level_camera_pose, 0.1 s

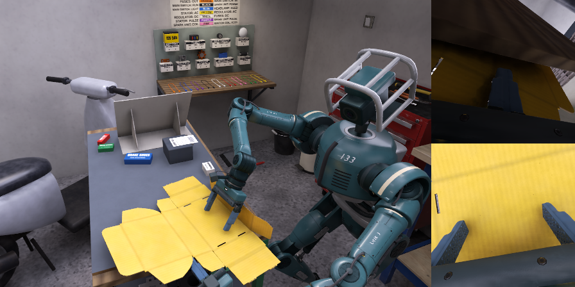R 10 716 772, -42 86 -29, -57 0 82, 104. L -64 732 599, -62 -18 76, -78 18 -60, 0. Base. Camera 1596, 0 49 87, 100 -1 0
R503679443458586471443500582104 L484683400438482576422518440000 B500500500

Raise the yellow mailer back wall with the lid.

R503681443459587472443500582104 L484679400441480578420527446000
